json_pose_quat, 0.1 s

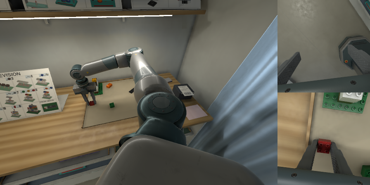R 566 -465 22, 0 0 -100, -83 -56 0, 36. L 495 489 424, 0 0 -100, 0 -100 0, 128. Base. Head -72 41. Camera 80 -80 579, 22 -72 -66, -95 -30 0
{"right": {"position": [0.566, -0.465, 0.022], "rotation": [0.000, -0.882, 0.470, 0.001], "gripper": 0.036}, "left": {"position": [0.495, 0.489, 0.424], "rotation": [0.001, 1.000, 0.000, -0.001], "gripper": 0.128}, "base": [0.000, 0.000, 0.000], "head": [-1.264, 0.721]}

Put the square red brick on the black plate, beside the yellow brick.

{"right": {"position": [0.566, -0.465, 0.024], "rotation": [0.001, -0.882, 0.470, 0.000]}, "left": {"rotation": [0.000, 1.000, 0.000, -0.002]}}
